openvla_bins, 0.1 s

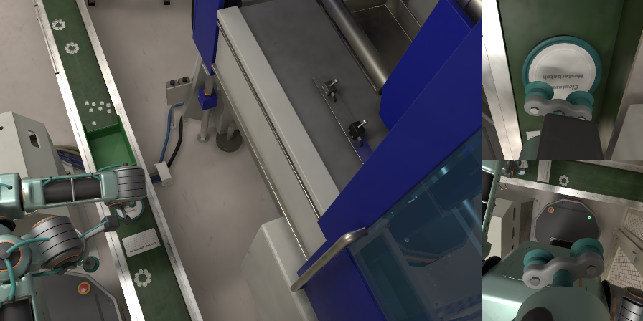R -317 191 919, -9 31 95, 72 67 -15, 40. L -439 168 1751, -2 26 96, 98 -16 7, 0. Camera 1723, 13 -46 -88

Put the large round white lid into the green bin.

128 128 128 128 128 128 255 129 131 135 127 122 130 0
